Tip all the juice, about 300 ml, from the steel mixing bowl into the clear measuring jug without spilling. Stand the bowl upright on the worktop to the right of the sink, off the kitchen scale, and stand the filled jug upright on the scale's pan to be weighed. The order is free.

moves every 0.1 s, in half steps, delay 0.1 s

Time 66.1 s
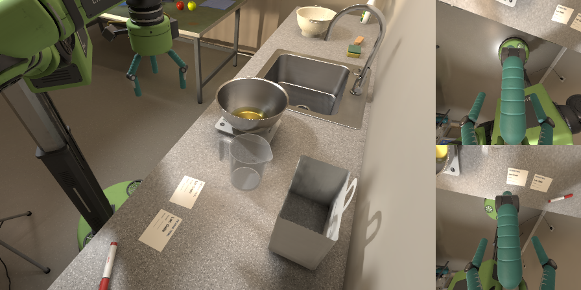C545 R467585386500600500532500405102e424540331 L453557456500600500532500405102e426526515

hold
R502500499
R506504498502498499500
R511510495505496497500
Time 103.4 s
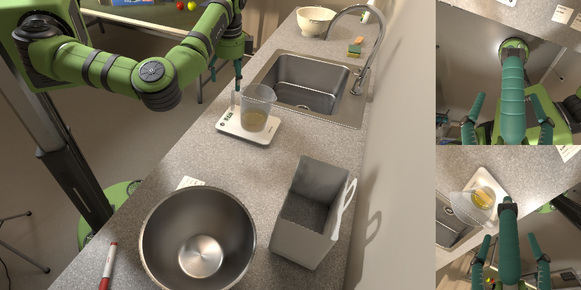C545 R510606427505600507442509419085e470574369 L453557456500600500532500405102e426526516

hold
hold
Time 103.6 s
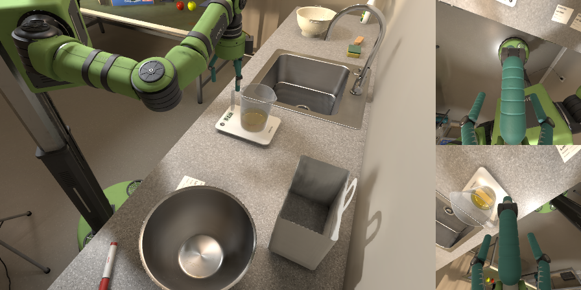C545 R510606427505600507443509419085e470574369 L453557456500600500532500405102e426526516

hold
hold
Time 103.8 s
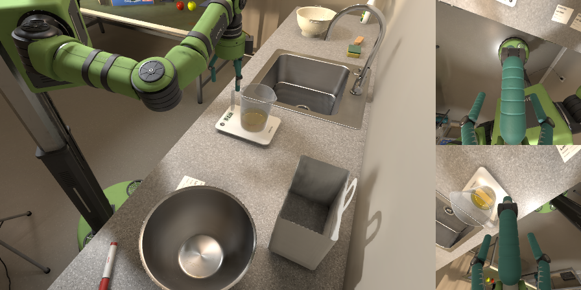C545 R510606428505600507443509419085e470574369 L453557456500600500532500405102e426526516

hold
hold
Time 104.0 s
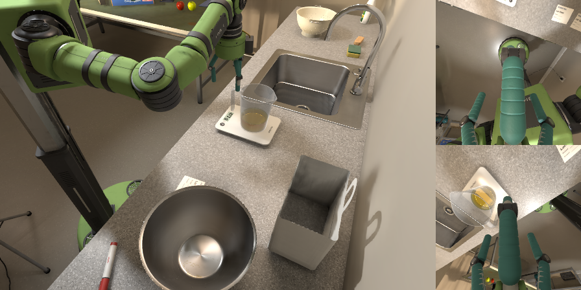C545 R510606428505600507443509419085e470574369 L453557456500600500532500405102e426526516

hold
hold
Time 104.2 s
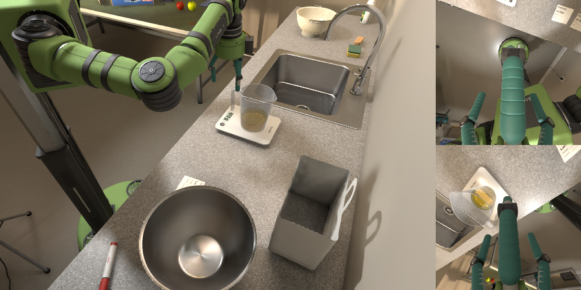C545 R510606428505600507443509419085e470574369 L453557456500600500532500405102e426526516

hold
hold
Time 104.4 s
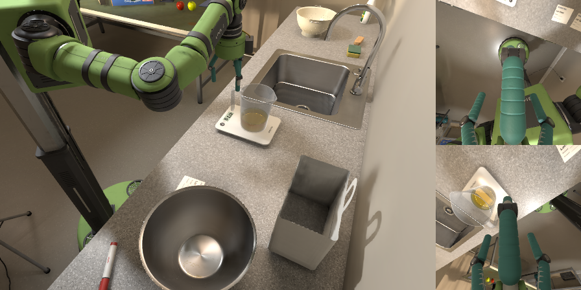C545 R510606428505600507443509419085e470574369 L453557456500600500532500405102e426526516

hold
hold
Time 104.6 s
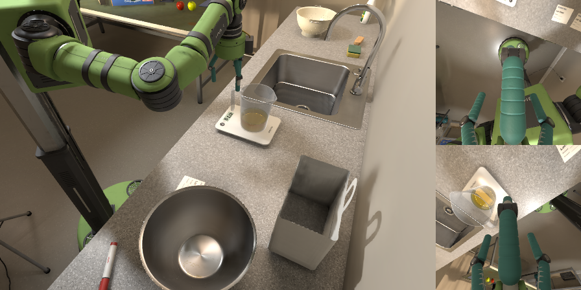C545 R510606428505600507443509419085e470574369 L453557456500600500532500405102e426526516

done
